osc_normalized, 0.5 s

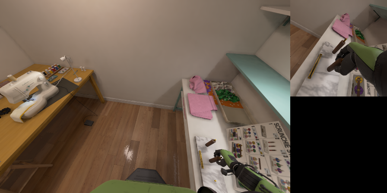R 281 -439 864, 0 0 -100, 97 -25 0, 15, tips 14 31 123, 24 63 124, 5 60 123, -10 41 58. Base. Head 5 48. Camera 127 7 1585, 67 6 -74, 9 -100 0

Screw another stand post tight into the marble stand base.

[-0.002, -0.005, 0.000, 0.002, 0.007, -0.552, 0.98, -0.003, -0.023, 0.012, 0.001, 0.010, 0.006, 0.000, 0.005, 0.003, 0.000, 0.012, -0.005, 0.000, 0.000, 0.000, 0.000, 0.000]
